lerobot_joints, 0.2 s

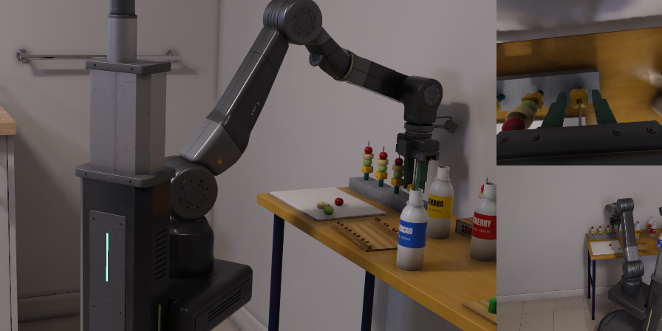R joints 36 42 66 0 72 5, 492 -391 886, 0 0 -100, -65 -76 1, 38. Torso joints 337. Base. Camera -1405 -838 1352, 88 41 -22, 43 -90 4
{"j1.pos": 35.6, "j2.pos": 42.1, "j3.pos": 66.1, "j4.pos": -0.3, "j5.pos": 71.8, "j6.pos": 5.0, "grip.pos": 35, "t1.pos": 336.8, "forward.pos": 0.0, "left.pos": 0.0, "turn_left.pos": 0.0}

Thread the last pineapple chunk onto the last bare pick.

{"j1.pos": 35.6, "j2.pos": 42.1, "j3.pos": 66.1, "j4.pos": -0.3, "j5.pos": 71.9, "j6.pos": 5.0, "grip.pos": 36, "t1.pos": 336.8, "forward.pos": 0.1, "left.pos": 0.0, "turn_left.pos": 0.0}
